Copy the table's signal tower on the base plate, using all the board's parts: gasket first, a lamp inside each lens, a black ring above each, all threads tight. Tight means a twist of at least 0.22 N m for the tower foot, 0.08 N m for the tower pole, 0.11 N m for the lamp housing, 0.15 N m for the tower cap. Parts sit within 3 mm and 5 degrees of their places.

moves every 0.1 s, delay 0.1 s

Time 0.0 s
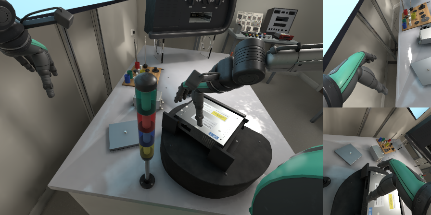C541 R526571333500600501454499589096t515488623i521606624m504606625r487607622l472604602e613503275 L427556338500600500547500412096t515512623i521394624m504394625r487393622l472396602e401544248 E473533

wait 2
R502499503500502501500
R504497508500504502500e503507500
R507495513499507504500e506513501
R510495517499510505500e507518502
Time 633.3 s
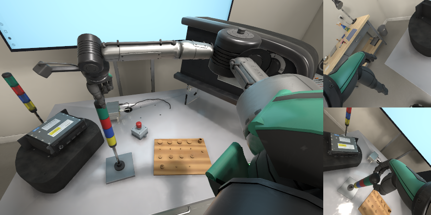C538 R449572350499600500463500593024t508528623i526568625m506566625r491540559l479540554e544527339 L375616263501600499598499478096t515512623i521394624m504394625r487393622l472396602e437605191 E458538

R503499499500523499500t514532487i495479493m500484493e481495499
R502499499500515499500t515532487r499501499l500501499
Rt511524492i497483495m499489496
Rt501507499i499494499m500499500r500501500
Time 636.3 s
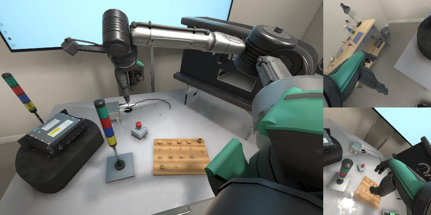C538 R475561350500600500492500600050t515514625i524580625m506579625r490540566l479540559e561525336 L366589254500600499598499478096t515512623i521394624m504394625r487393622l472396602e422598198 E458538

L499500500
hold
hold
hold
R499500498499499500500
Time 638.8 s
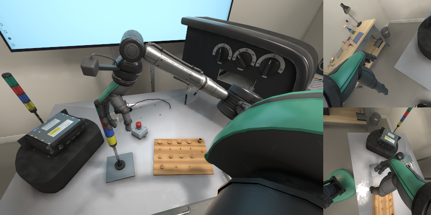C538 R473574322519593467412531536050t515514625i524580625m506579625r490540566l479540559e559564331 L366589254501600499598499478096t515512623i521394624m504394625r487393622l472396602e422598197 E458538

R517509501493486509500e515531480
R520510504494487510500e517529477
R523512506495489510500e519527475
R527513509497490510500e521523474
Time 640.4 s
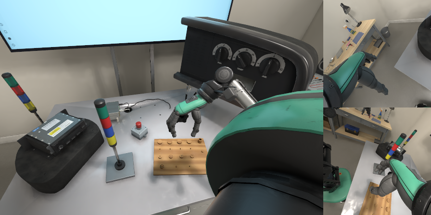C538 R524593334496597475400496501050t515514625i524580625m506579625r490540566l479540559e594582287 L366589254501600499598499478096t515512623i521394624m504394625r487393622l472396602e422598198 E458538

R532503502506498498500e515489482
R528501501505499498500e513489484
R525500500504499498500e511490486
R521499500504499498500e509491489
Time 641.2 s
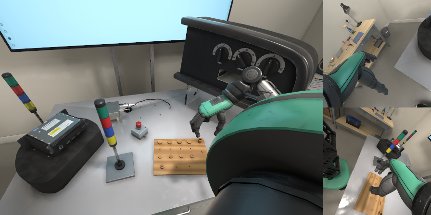C538 R542593335499599486400499498050t515514625i524580625m506579625r490540566l479540559e602576277 L366588254501600499598499478096t515512623i521394624m504394625r487393622l472396602e422598198 E458538

R501500500
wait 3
Rt500499500i500502500m500498500
Rt500492501i498510501m499485493
Rt500483500i495518500m499471477
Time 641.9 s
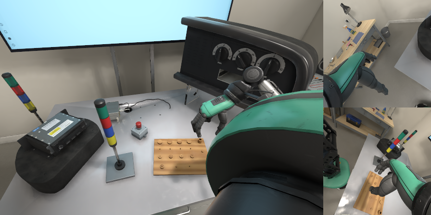C538 R542593335500599487400500498052t515512625i523583626m505574623r490540566l479540559e602575277 L366589254501600499598499478096t515512623i521394624m504394625r487393622l472396602e422598197 E458538

Rt500478498i493521498m500470459
Rt500482497i494515497m502482459
Rt500490498m501493479
Rm500498493
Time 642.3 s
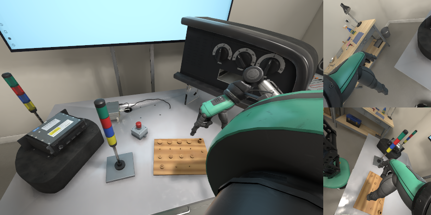C538 R542593335500599487400500498070t515489623i516605624m506544577r490540566l479540559e602575277 L366589254501600499598499478096t515512623i521394624m504394625r487393622l472396602e422598197 E458538

Rm500500497
hold
hold
hold
hold
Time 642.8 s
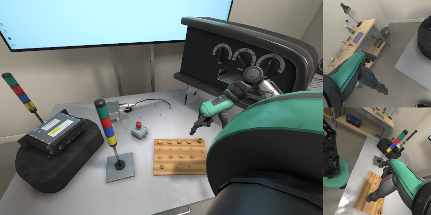C538 R542593335500599487400500498071t515488623i516605623m506544575r490540566l479540559e602575277 L366589254501600499598499478096t515512623i521394624m504394625r487393622l472396602e422598197 E458538

hold
R500501500 L500501500
R500503500e498506500 L500504500e501504501
R500508500e495514501 L500508500e502509502
R500513500e494522501 L500513500e501515503
R500517500e494525501 L500517500e501520504
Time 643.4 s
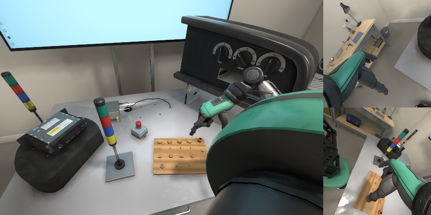C538 R543594335500599487400500498071t515488623i516605623m506544575r490540566l479540559e600577276 L366589254501600499598499478096t515512623i521394624m504394625r487393622l472396602e423599198 E458538

R500521500e495528501 L500521500e501524504
R500524500e494529501 L500525500e502526503
R500528500e494530499 L500528500e503527501
R500525500e495528500 L500526500e502526502
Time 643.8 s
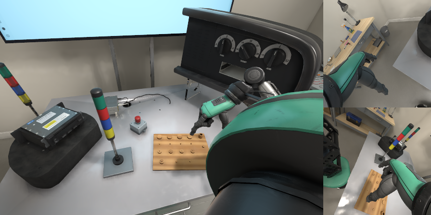C539 R544595334500599487400500498071t515488623i516605623m506544575r490540566l479540559e599580275 L367590253501600499598499478096t515512623i521394624m504394625r487393622l472396602e425599197 E458538

R500523500e495527501 L500524500e500525503
R500522500e496526501 L500522500e499524504
R500522500499500499500e496525501 L500522500e499524503
R500522500e496524501 L500522500e500524503
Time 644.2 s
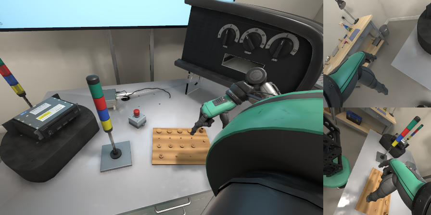C540 R545594332500599486400500498071t515488623i516605623m506544575r490540566l479540559e599580273 L369590251501600499598499478096t515512623i521394624m504394625r487393622l472396602e427600197 E458538

R500521500e496524500 L500522500e499523503
R500522500e496524499 L500523500499500499500e499524503
R500521500e496524500 L500522500e498523503
R499521500e496523500 L500521500500500500500e499524503
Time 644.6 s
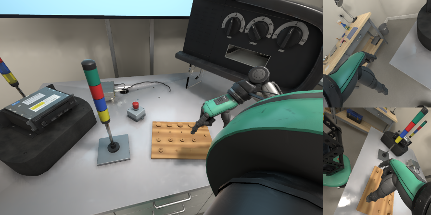C541 R548594330501599486400501498071t515488623i516605623m506544575r490540566l479540559e599580271 L371589249501600498598498478096t515512623i521394624m504394625r487393622l472396602e429600196 E458538

R499520500e496523500 L500520500e498524503
R500522500e496524499 L500522500e499525503
R500521500e496524499 L499522500e498525504
R500522500e496524499 L500522500e498525504
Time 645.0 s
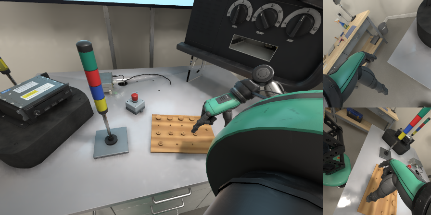C542 R550592327501599486400500498071t515488623i516605623m506544575r490540566l479540559e600580268 L373588247501600499597499478096t515512623i521394624m504394625r487393622l472396602e431600194 E458538

R500523500e495524499 L500522500e499525504
R500522500e495524500 L500522500e501526507
R500521500e495524500 L500521500e506528515
R500521500e495524500 L500521500e511529523
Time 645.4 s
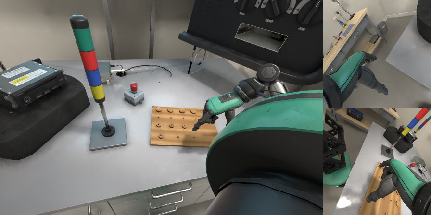C544 R553591324501599486400500498071t515488623i516605623m506544575r490540566l479540559e601579264 L376586244501600499597499477096t515512623i521394624m504394625r487393622l472396602e434600195 E458538

R500523500e495524499 L500523500e515529527
R500523500e495524499 L500523500e515529527
R500522500e495525500 L500522500e512527526
R500521500e494525501 L500522500e510526524
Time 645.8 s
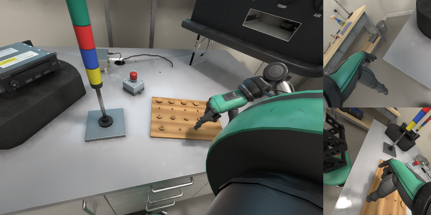C546 R556589321501599486400500499071t515488623i516605623m506544575r490540566l479540559e603577260 L378585241501600499597499477096t515512623i521394624m504394625r487393622l472396602e441599200 E458538

R500521500e494525500 L500521500e509525524
R500521500e494525500 L500520500e508524524
R500518500e495524501 L501517500e505523524
R500514500e495523503 L501514500e499522522
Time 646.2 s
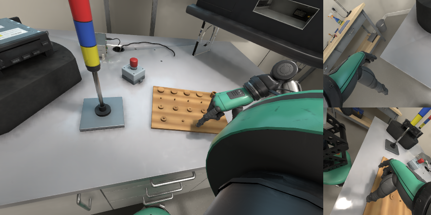C548 R561585316500599486400500499071t515488623i516605623m506544575r490540566l479540559e604577256 L382581238501600499597499476096t515512623i521394624m504394625r487393622l472396602e449599208 E458538

R500509500500500501500e496518502 L501509500500500500500e499515517
R500504500e497510501 Le500507510
L500499499
L500500498500500500500
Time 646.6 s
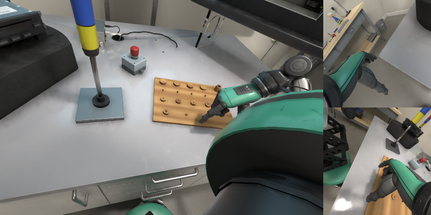C549 R563582313499599486400499500071t515488623i516605623m506544575r490540566l479540559e605576254 L384577236501600499597499476096t515512623i521394624m504394625r487393622l472396602e450597211 E458538

hold
R500501500
L500502501
hold
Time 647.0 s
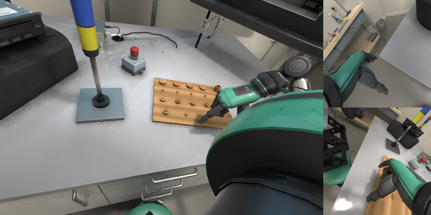C549 R563582313500599486400499500071t515488623i516605623m506544575r490540566l479540559e604576254 L384577236501600499597499476096t515512623i521394624m504394625r487393622l472396602e450597211 E458538

hold
hold
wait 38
R500508499e503496493
R500516499e506491486
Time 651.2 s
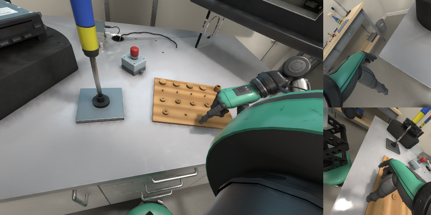C549 R563582313500599486400500500071t515488623i516605623m506544575r490540566l479540559e605575253 L384578236501600499597499476096t515512623i521394624m504394625r487393622l472396602e450597211 E458538

R500520499e508487484
R499520499501500500500e509483486
R499521500e509483488
R500520502e508485493
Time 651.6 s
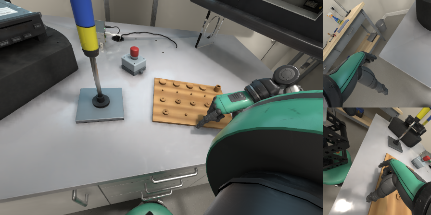C549 R562591313500599486400500500071t515488623i516605623m506544575r490540566l479540559e608569248 L384578236501600499597499476096t515512623i521394624m504394625r487393622l472396602e450597211 E458538

R500514507500500499500e506491502
R500508511e505496507
R500503512501500500500
R502501510
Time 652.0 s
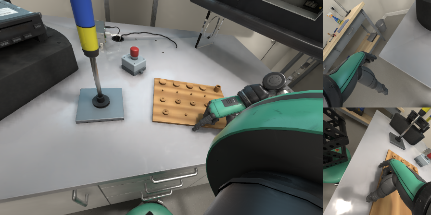C549 R562596316501599486400501500071t515488623i516605623m506544575r490540566l479540559e610567250 L384578236501600499597499476096t515512623i521394624m504394625r487393622l472396602e450598211 E458538

R503499510502499500500
R503500512503498500500
R504500514504498500500i499500500
R505500516504498500500
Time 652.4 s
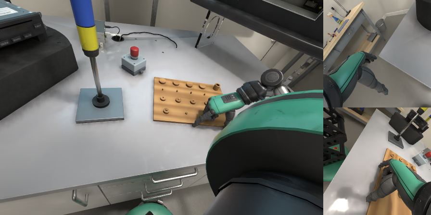C549 R563596320501599488400500498071t515488623i516606623m506544575r490540566l479540559e611567253 L384578236501600499597499476096t515512623i521394624m504394625r487393622l472396602e450597211 E458538

R506500520505497500500
R506500524505496500500
R507500527506495500500i499499500
R507500528506495500500i500498500
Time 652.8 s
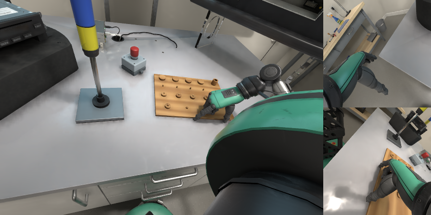C549 R566596330501600495400500493072t515488623i515606623m506544575r490540566l479540559e611566261 L384578236501600499597499476096t515512623i521394624m504394625r487393622l472396602e450597211 E458538

R507500529507495501500i500497501
R506500529507496501500i500496501
R506500529507496501500i499495502
R506501529506495501500i499494502
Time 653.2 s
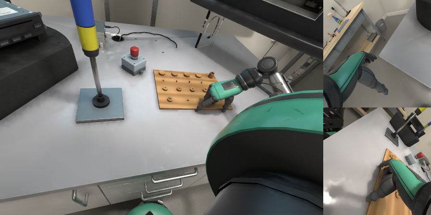C549 R568596342499600504401500486070t515488623i516603624m506544575r490540566l479540559e611565269 L384578236501600499597499476096t515512623i521394624m504394625r487393622l472396602e450597211 E458538

R505501529506495501500t499499499i499494501
R505501527506495500500i499494501
R504501524506496500500t500500499
R503502521505496500500t500500501i499495501
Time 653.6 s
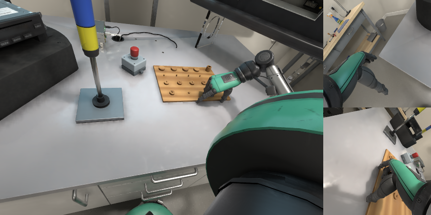C549 R570596353497599512402500479069t515488622i515600625m506544575r490540566l479540559e610564278 L384578236501600499597499476096t515512623i521394624m504394625r487393622l472396602e451597211 E458538

R502502517504497500500i500495501
R502502514503498500500i500494502
R502502512503499500500
R501502510503499499500i500494501e501495505
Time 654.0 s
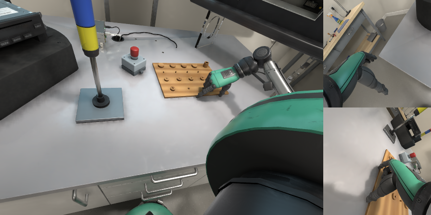C549 R571596360495598517403499475069t515488623i515599626m506544575r490540566l479540559e609562282 L384578236501600499597499476096t515512623i521394624m504394625r487393622l472396602e451597211 E458538

hold
Ri500496501
R501503500i500496501
hold
